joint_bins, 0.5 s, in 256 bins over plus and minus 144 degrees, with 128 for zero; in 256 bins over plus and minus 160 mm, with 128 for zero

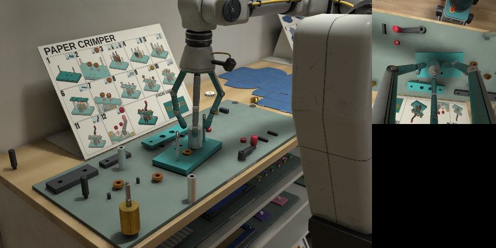R joints 96 53 -90 134 91 -89 10, 463 -151 83, 3 2 -100, 32 95 3, 49, tips 0 -30 199, 27 15 199, -27 16 200. Torso joints 302. Base. Camera -145 506 485, 64 -66 -40, -72 -69 -1

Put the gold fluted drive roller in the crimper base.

132 125 132 128 135 125 134 70 128 128 128 128 128 128 128 128 128 128 128 128 128
